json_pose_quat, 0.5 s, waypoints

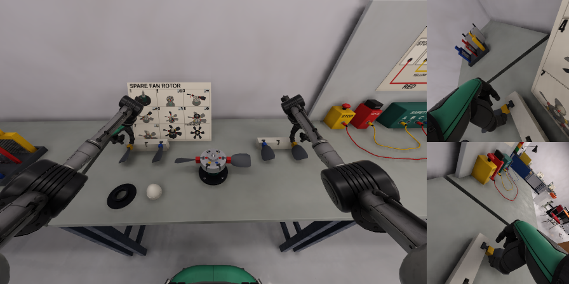R 621 -403 76, 0 0 -100, 2 -100 0, 19, tips 15 23 124, 15 71 126, 6 43 74, -10 41 65, -21 39 59. L 606 409 78, 0 1 -100, 2 -100 -1, 19, tips 15 -23 124, 15 -71 125, 7 -43 74, -10 -40 66, -22 -39 59. Base. Head 0 39. Camera 118 0 536, 73 0 -69, 0 -100 0
{"right": {"position": [0.621, -0.403, 0.076], "rotation": [0.001, 1.000, 0.008, -0.002], "gripper": 0.019, "thumb": [0.015, 0.023, 0.124], "index": [0.015, 0.071, 0.126], "middle": [0.006, 0.043, 0.074], "ring": [-0.010, 0.041, 0.065], "little": [-0.021, 0.039, 0.059]}, "left": {"position": [0.606, 0.409, 0.078], "rotation": [0.003, -1.000, -0.011, 0.001], "gripper": 0.019, "thumb": [0.015, -0.023, 0.124], "index": [0.015, -0.071, 0.125], "middle": [0.007, -0.043, 0.074], "ring": [-0.010, -0.040, 0.066], "little": [-0.022, -0.039, 0.059]}, "base": [0.000, 0.000, 0.000], "head": [0.001, 0.681]}

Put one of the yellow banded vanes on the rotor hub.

{"right": {"position": [0.621, -0.403, 0.077], "thumb": [0.016, 0.023, 0.124], "index": [0.014, 0.070, 0.125], "ring": [-0.010, 0.041, 0.066], "little": [-0.021, 0.039, 0.060]}, "left": {"position": [0.605, 0.407, 0.049], "rotation": [0.000, -1.000, -0.010, -0.004], "little": [-0.021, -0.039, 0.059]}}
